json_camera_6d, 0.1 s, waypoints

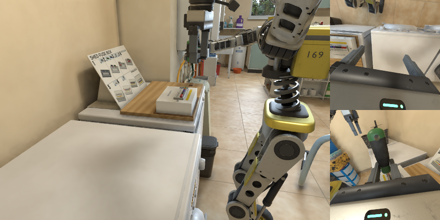R 119 -248 1047, -48 44 -76, -88 -18 44, 27. L 100 -161 647, 1 92 39, -39 37 -84, 110. Base. Camera 1277, -1 -92 -39
{"right": {"position": [0.119, -0.248, 1.047], "rotation": [-0.053, -0.880, -0.472, -0.877, -0.185, 0.444], "gripper": 0.027}, "left": {"position": [0.100, -0.161, 0.647], "rotation": [0.920, 0.147, -0.363, -0.391, 0.366, -0.845], "gripper": 0.110}, "base": [0.000, 0.000, 0.000]}

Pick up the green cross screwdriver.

{"right": {"position": [0.117, -0.248, 1.042], "rotation": [-0.036, -0.895, -0.444, -0.873, -0.188, 0.451], "gripper": 0.000}, "left": {"position": [0.100, -0.161, 0.647], "rotation": [0.920, 0.147, -0.362, -0.391, 0.366, -0.845], "gripper": 0.110}, "base": [0.000, 0.000, 0.000]}
